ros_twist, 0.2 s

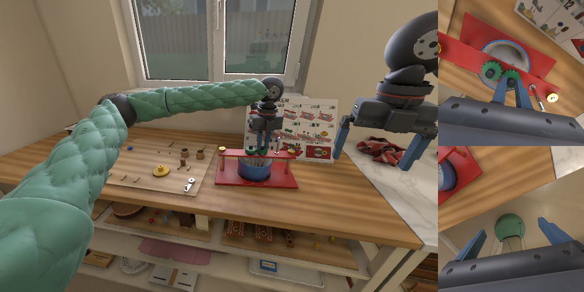R 556 -149 261, 0 0 -100, 0 -100 0, 110. L 761 96 142, 0 0 -100, 50 -87 0, 19. Base. Camera 147 33 461, 82 33 -48, 37 -93 0

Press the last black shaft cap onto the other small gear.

right_twist: {linear: {x: 0.000, y: 0.000, z: 0.000}, angular: {x: 0.00, y: 0.00, z: 0.00}}
right_gripper: {position: 0.110}
left_twist: {linear: {x: 0.000, y: 0.000, z: 0.000}, angular: {x: 0.00, y: 0.00, z: 0.00}}
left_gripper: {position: 0.030}
cmd_vel: {linear: {x: 0.000, y: 0.000}, angular: {z: 0.00}}
